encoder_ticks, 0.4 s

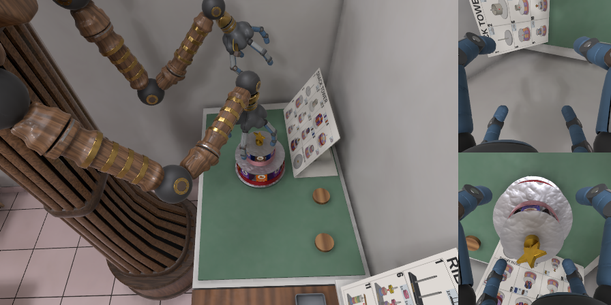R joints 9 38 -66 87 35 -103 -12, 596 93 238, -1 -1 -100, 30 95 -2, 161, tips 0 -92 179, 90 0 179, 0 89 179, -90 0 179. L joints -1 10 16 129 -2 -109 28, 630 378 414, 48 12 -87, -59 -68 -43, 153, tips 0 87 179, 86 0 179, 0 -86 179, -86 0 179. Torso joints 614. Base. Camera 602 -698 1195, -8 60 -79, 100 0 -9
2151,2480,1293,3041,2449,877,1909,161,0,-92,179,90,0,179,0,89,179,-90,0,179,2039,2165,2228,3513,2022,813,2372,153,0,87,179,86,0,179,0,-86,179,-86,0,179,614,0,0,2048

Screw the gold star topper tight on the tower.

2118,2557,1267,2955,2514,940,1640,133,0,-81,179,70,0,179,0,70,179,-71,0,179,2039,2163,2228,3518,2022,812,2373,154,0,87,179,87,0,179,0,-86,179,-87,0,179,614,0,0,2048
